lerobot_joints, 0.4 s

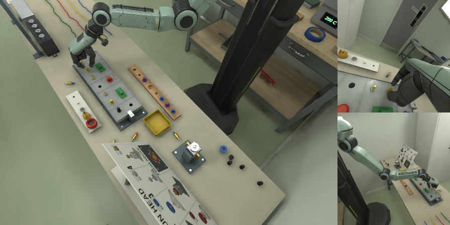R joints 17 34 66 8 -61 -8, 794 -174 97, 6 3 -100, 98 -17 5, 8, tips 19 38 149, 21 76 150, 8 53 78, -13 50 69. Torso joints 755. Camera 743 554 799, -24 -41 -88, -90 44 4
{"j1.pos": 17.3, "j2.pos": 34.4, "j3.pos": 65.8, "j4.pos": 7.8, "j5.pos": -60.8, "j6.pos": -8.4, "grip.pos": 7, "thumb_x.pos": 19.2, "thumb_y.pos": 37.9, "thumb_z.pos": 148.6, "index_x.pos": 20.7, "index_y.pos": 76.3, "index_z.pos": 149.5, "middle_x.pos": 8.1, "middle_y.pos": 53.0, "middle_z.pos": 77.9, "ring_x.pos": -13.4, "ring_y.pos": 50.5, "ring_z.pos": 69.4, "t1.pos": 755.0}

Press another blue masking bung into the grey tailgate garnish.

{"j1.pos": 12.0, "j2.pos": 22.8, "j3.pos": 88.0, "j4.pos": 3.2, "j5.pos": -70.9, "j6.pos": -1.8, "grip.pos": 12, "thumb_x.pos": 19.2, "thumb_y.pos": 33.1, "thumb_z.pos": 148.6, "index_x.pos": 20.2, "index_y.pos": 80.0, "index_z.pos": 150.1, "middle_x.pos": 8.1, "middle_y.pos": 52.2, "middle_z.pos": 87.1, "ring_x.pos": -13.4, "ring_y.pos": 48.8, "ring_z.pos": 78.3, "t1.pos": 755.0}
